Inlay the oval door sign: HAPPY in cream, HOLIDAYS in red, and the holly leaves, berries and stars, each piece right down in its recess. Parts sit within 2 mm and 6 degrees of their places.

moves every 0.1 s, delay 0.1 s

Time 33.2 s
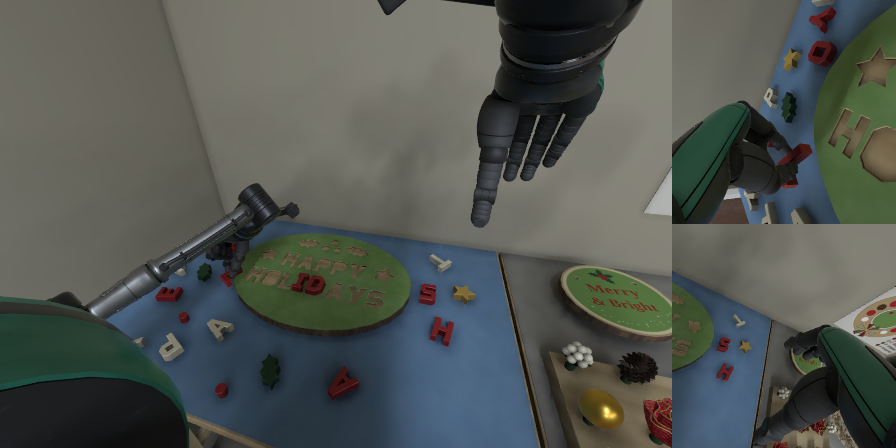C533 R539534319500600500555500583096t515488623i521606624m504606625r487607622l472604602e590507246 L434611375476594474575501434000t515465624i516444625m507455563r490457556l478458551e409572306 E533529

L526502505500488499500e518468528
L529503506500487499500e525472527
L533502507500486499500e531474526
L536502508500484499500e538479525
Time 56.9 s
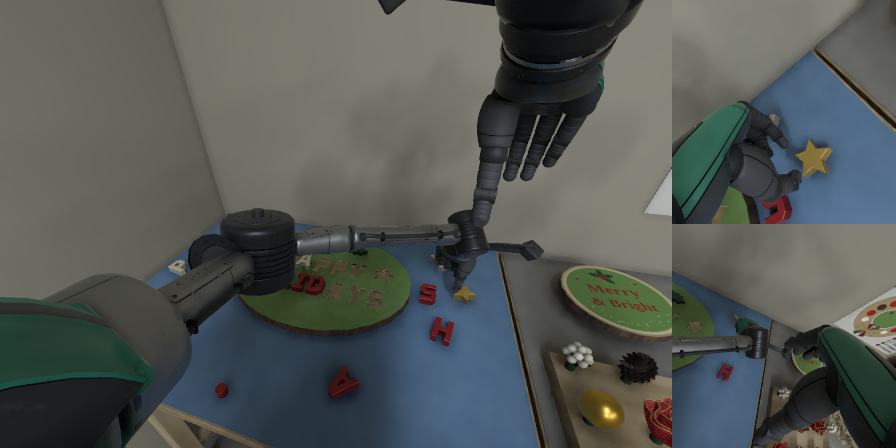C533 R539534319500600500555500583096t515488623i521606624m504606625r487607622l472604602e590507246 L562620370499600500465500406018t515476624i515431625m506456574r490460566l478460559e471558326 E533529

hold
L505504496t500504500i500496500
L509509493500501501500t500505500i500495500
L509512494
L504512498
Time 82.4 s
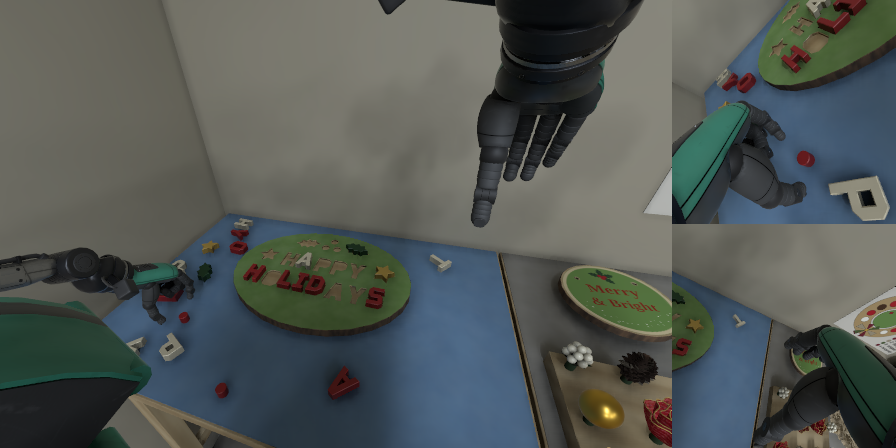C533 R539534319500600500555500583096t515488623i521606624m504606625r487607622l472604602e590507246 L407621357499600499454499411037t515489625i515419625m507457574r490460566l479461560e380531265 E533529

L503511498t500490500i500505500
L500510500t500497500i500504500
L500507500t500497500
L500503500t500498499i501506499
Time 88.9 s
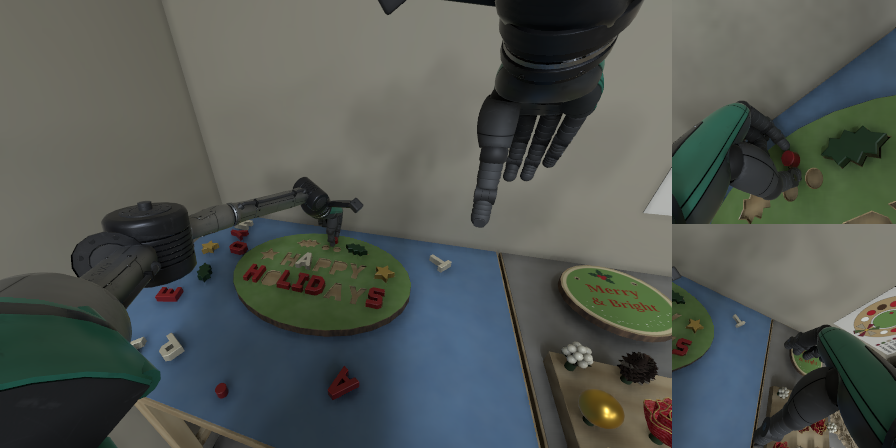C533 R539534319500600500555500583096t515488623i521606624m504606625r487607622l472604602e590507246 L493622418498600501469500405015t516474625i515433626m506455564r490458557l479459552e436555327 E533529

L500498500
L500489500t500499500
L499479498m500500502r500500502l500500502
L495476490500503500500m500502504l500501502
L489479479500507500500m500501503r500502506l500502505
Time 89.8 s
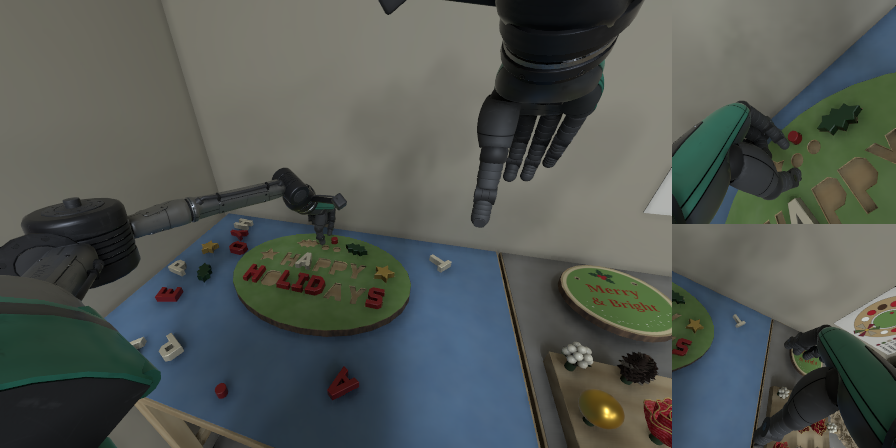C533 R539534319500600500555500583096t515488623i521606624m504606625r487607622l472604602e590507246 L485612403499600502454501411013t516473625i515432626m506458570r490460563l478461558e416549321 E533529

L468496434499523500500m500499502l500500501
L468497435499523500500r500500502
L468499435498523500500
L467501435498522500500m500499501e468478452
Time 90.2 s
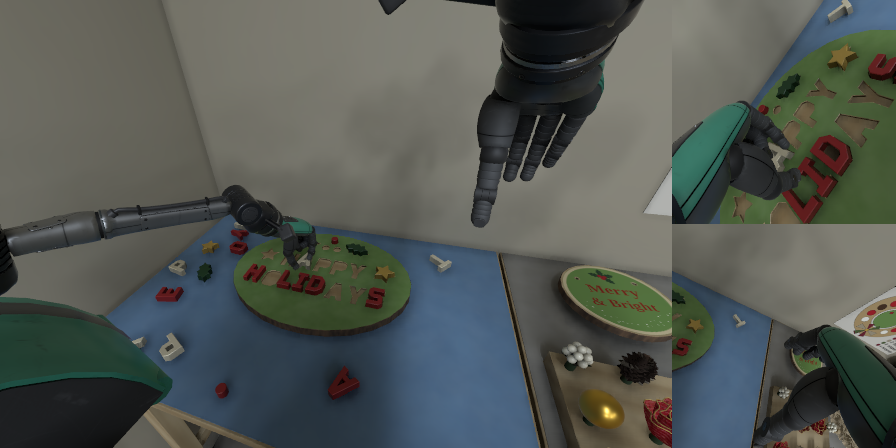C533 R539534319500600500555500583096t515488623i521606624m504606625r487607622l472604602e590507246 L473610377499600503429501430014t515473625i515432626m506458572r490459565l479461559e396540304 E533529

L467503435498522500500m500499501
L467504435498523500500m500499501
L467505435498523500500m500499501
L468505436498523500500e486490448
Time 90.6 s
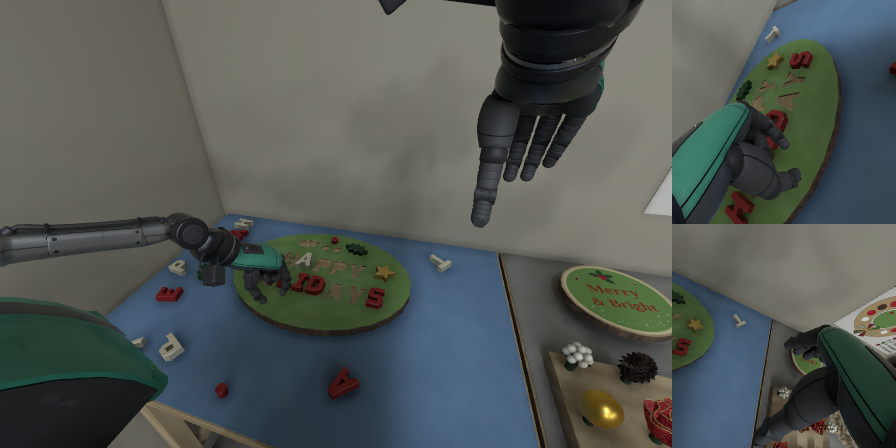C533 R539534319500600500555500583096t515488623i521606624m504606625r487607622l472604602e590507246 L459611351499600501411500455014t515473625i515432626m506457573r490459566l479461559e385532284 E533529

L469505439499522500500
L472506443499520500500
L478510456499515500500
L485514470498510500500
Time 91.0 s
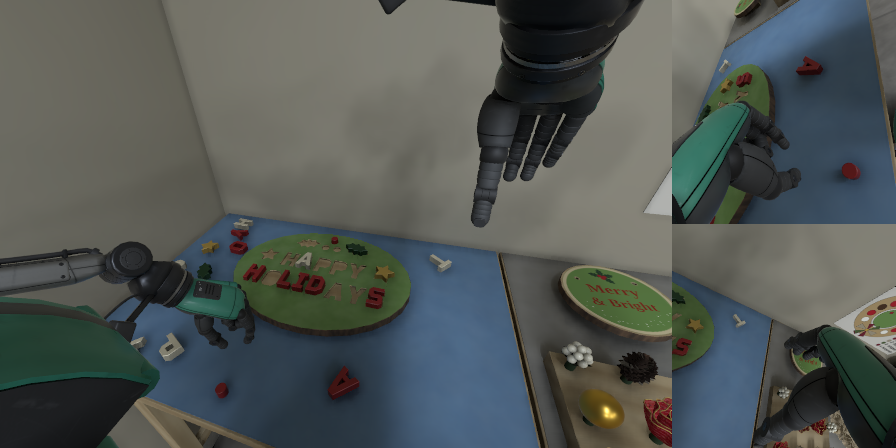C533 R539534319500600500555500583096t515488623i521606624m504606625r487607622l472604602e590507246 L447613327499600501401500483014t515473625i515432626m506456574r490459566l479461559e380528264 E533529

L492516486498506500500
L497515496
L500509500
hold
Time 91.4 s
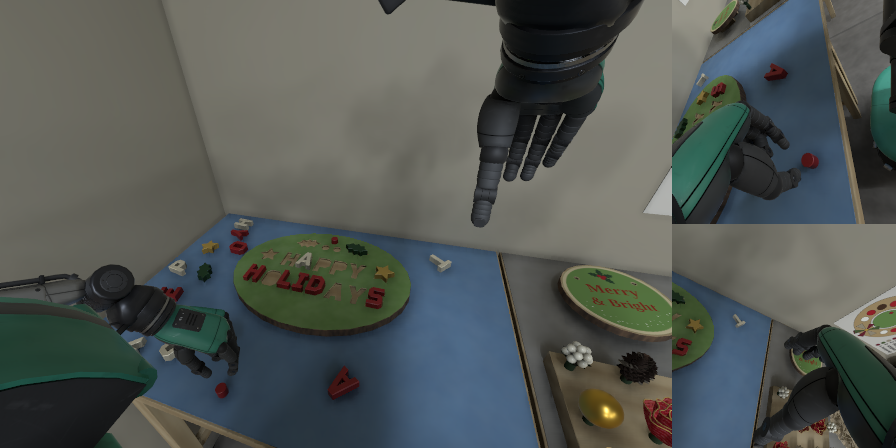C533 R539534319500600500555500583096t515488623i521606624m504606625r487607622l472604602e590507246 L443618319500600500400500493014t515473625i515432626m506456574r490459566l479461559e380528260 E533529

L500500499
hold
hold
L499504495t500504500i499497500
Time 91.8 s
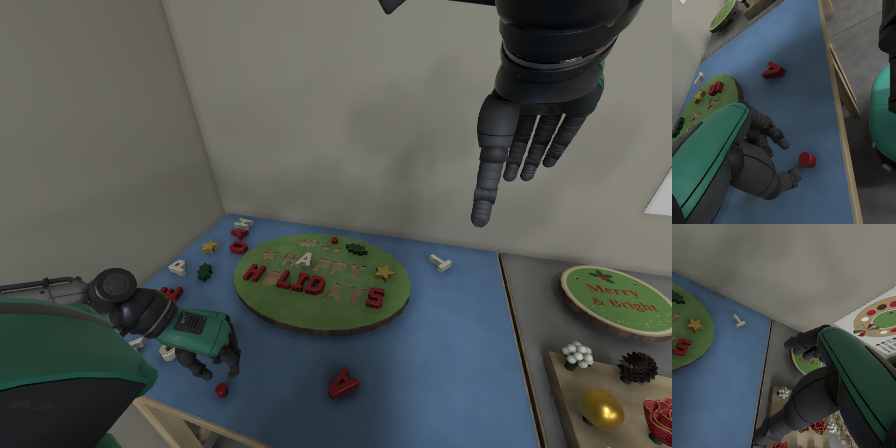C533 R539534319500600500555500583096t515488623i521606624m504606625r487607622l472604602e590507246 L443619319500600500400500493014t515473625i515432626m506456574r490459566l479461559e380528261 E533529

L499508490
L499511491
L500511496
L500510500
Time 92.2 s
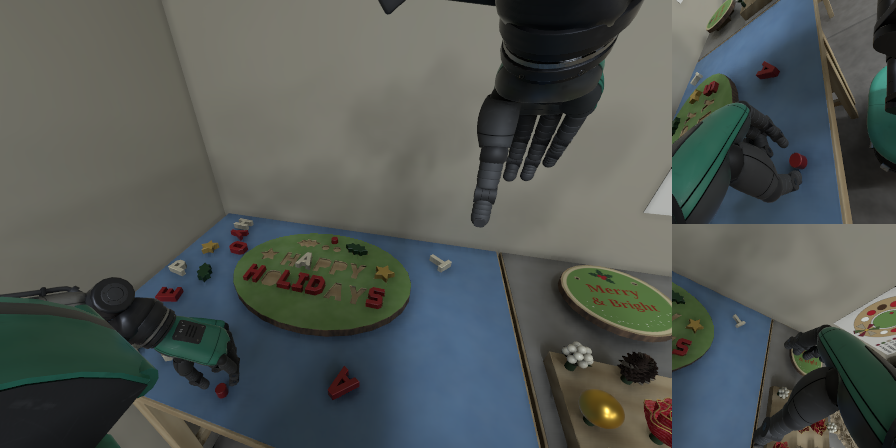C533 R539534319500600500555500583096t515488623i521606624m504606625r487607622l472604602e590507246 L443622316500600500400500493019t515477625i515429626m506456574r490459566l479461559e380528260 E533529

L500507501
L500504500
hold
hold
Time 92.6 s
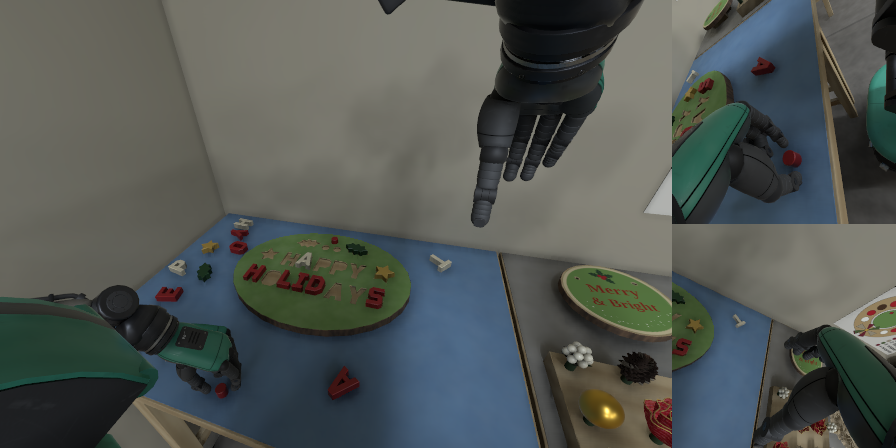C533 R539534319500600500555500583096t515488623i521606624m504606625r487607622l472604602e590507246 L443625316500600499400500493020t515477625i515429626m506456574r490459566l479461559e380529261 E533529

hold
hold
Lt500493500i500508500
hold
Lt500493499i501508499
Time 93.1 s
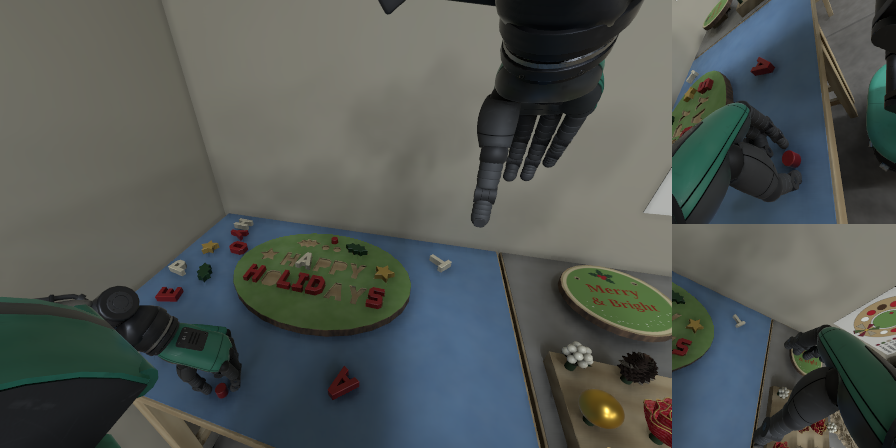C533 R539534319500600500555500583096t515488623i521606624m504606625r487607622l472604602e590507246 L443625316500600500400500493015t515474625i515433626m506456574r490459566l479461559e380529262 E533529

Lt500494499i501508499
Li501507500
Lt500499500i500502500
Lt501495499i501505498m500500498r500500498l500499499
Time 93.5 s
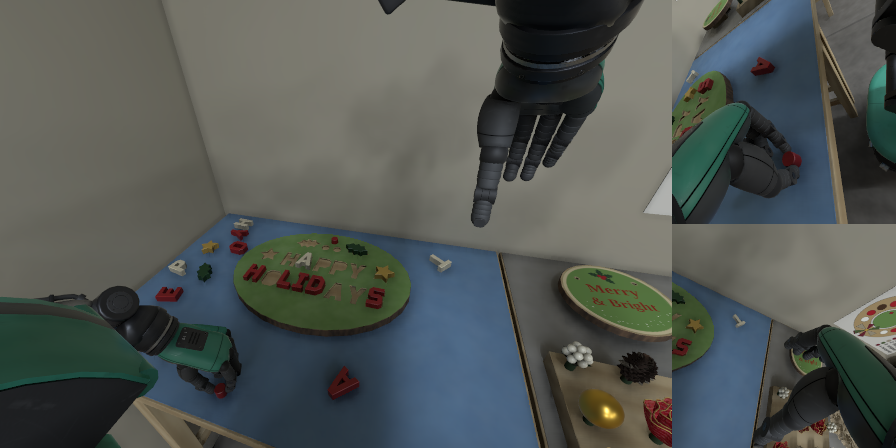C533 R539534319500600500555500583096t515488623i521606624m504606625r487607622l472604602e590507246 L443625316500600500400500493007t515470625i515439626m506456574r490459566l479461559e380529262 E533529

Lt501493498i501506497m500500497r500500497l501500497
L500494500t501490498i501509498m500500497l501500497
L500484500i501508498m500500497r500500497l501499497
L502475504500499500500m500500497r500500497l501500498
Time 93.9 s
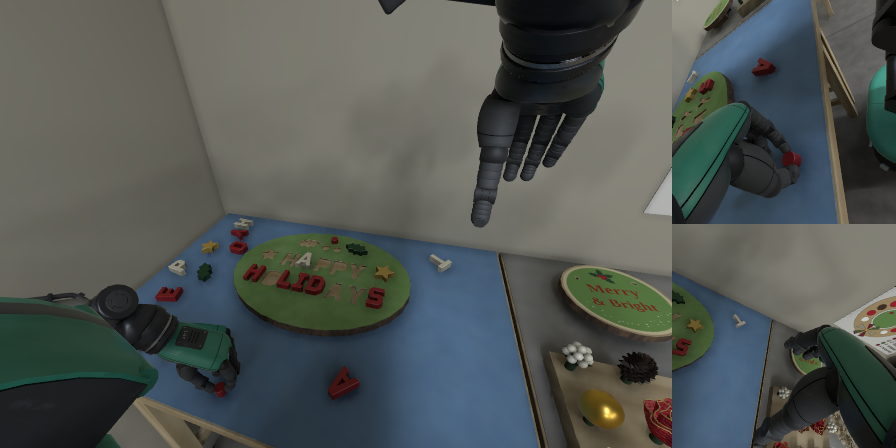C533 R539534319500600500555500583096t515488623i521606624m504606625r487607622l472604602e590507246 L443624316500600500400500493006t515469624i515439626m506456571r490460563l479461557e380529261 E533529

L507471512500497500500t500492498i501509497m500500497l500500498
L515474527500494500500m500500497r500500497l500500498
L525482545500491500500
L531490558500489500500m500500497r500499498l500499498
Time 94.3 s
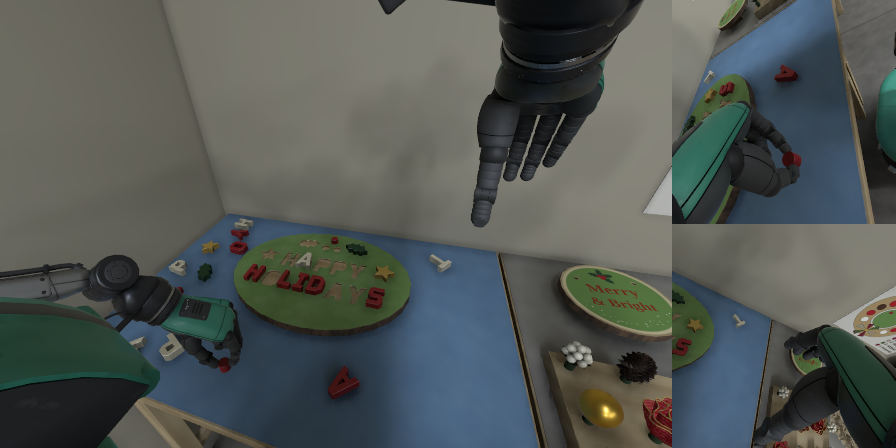C533 R539534319500600500555500583096t515488623i521606624m504606625r487607622l472604602e590507247 L447613324499600500401499487006t515469625i515440626m506456568r490460560l479460554e380527261 E533529

L534494562500488500500
L533495561500487500500
L534494561501487500500t501492498m500500499r500499499l500499499
L533495560501487500500
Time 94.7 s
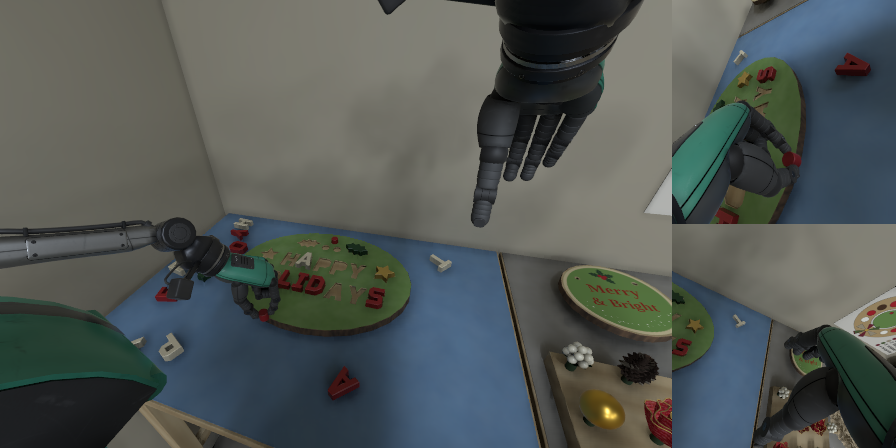C533 R539534319500600500555500583096t515488623i521606624m504606625r487607622l472604602e590507246 L460611348499600499404499471006t515469625i515440626m507456565r490459559l479460552e384531283 E533529

L533497561502487500500
L533500562502487500500
L533502562501488500500
L533503561501488500500e540518542
